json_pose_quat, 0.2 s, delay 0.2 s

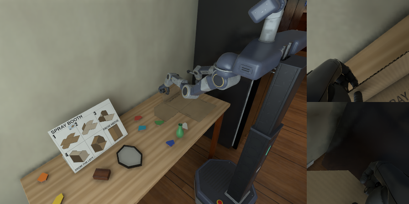R 621 -279 3, -6 22 -97, 27 -94 -23, 26, tips 16 19 106, 16 76 108, 6 44 75, -10 40 66, -21 39 60. L 680 91 68, -10 -3 -99, -99 -13 11, 0, tips 18 -36 104, 20 -51 105, 6 -46 60, -10 -43 56, -22 -42 51. Base. Camera -313 928 946, 66 -46 -59, -61 -79 -7
{"right": {"position": [0.621, -0.279, 0.003], "rotation": [0.113, -0.984, -0.139, 0.015], "gripper": 0.026, "thumb": [0.016, 0.019, 0.106], "index": [0.016, 0.076, 0.108], "middle": [0.006, 0.044, 0.075], "ring": [-0.010, 0.040, 0.066], "little": [-0.021, 0.039, 0.060]}, "left": {"position": [0.680, 0.091, 0.068], "rotation": [0.045, 0.752, -0.657, -0.030], "gripper": 0.000, "thumb": [0.018, -0.036, 0.104], "index": [0.020, -0.051, 0.105], "middle": [0.006, -0.046, 0.060], "ring": [-0.010, -0.043, 0.056], "little": [-0.022, -0.042, 0.051]}, "base": [0.000, 0.000, 0.000]}

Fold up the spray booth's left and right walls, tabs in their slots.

{"right": {"position": [0.621, -0.272, 0.026], "rotation": [0.176, -0.974, -0.140, 0.026], "gripper": 0.022, "index": [0.017, 0.068, 0.106], "middle": [0.006, 0.044, 0.074], "ring": [-0.010, 0.040, 0.067], "little": [-0.021, 0.040, 0.059]}, "left": {"position": [0.671, 0.091, 0.045], "rotation": [0.050, 0.753, -0.655, -0.042], "thumb": [0.021, -0.053, 0.096], "index": [0.023, -0.038, 0.098], "middle": [0.006, -0.045, 0.063]}}
